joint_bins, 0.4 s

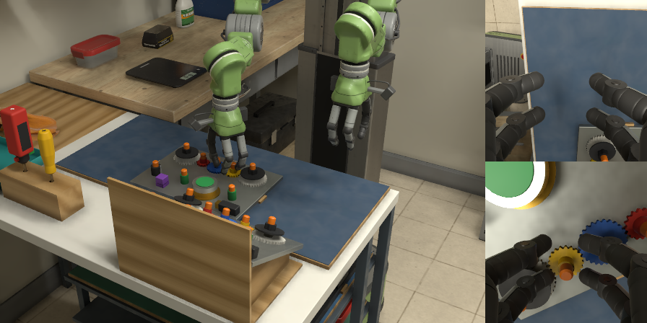R joints -31 18 28 57 134 129 -84, 514 59 55, 0 0 -100, -38 -93 0, 23, tips 18 -20 147, 18 19 146, -18 20 147, -18 -20 147. L joints 19 -42 86 71 113 156 -80, 386 305 153, 0 0 -100, 99 12 0, 40, tips 19 28 147, 18 -28 147, -18 -28 146, -18 28 146. Torso joints 799. Base. Camera 1470 883 793, -67 -54 -50, -63 78 -1

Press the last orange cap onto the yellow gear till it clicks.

128 128 130 128 126 130 126 51 128 128 128 128 128 128 128 128 128 128 128 128 128 128 128 128 128 128 128 81 128 128 128 128 128 128 128 128 128 128 128 128 128 128 128 128
